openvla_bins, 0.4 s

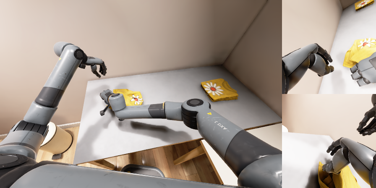R -230 49 717, -19 42 89, -61 -75 23, 45, tips 17 17 123, 26 78 125, 6 78 125, -15 78 121. L -248 -123 663, 1 63 78, -64 60 -48, 12, tips 17 -33 123, 25 -62 125, 6 -61 125, -14 -62 121. Base. Camera 1407, 0 -63 -78

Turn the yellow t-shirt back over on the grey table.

128 134 135 128 127 127 118 128 128 128 128 128 128 128 128 128 128 128 128 128 128 128 128 128 128 33 128 128 128 128 128 128 128 128 128 128 128 128 128 128 128
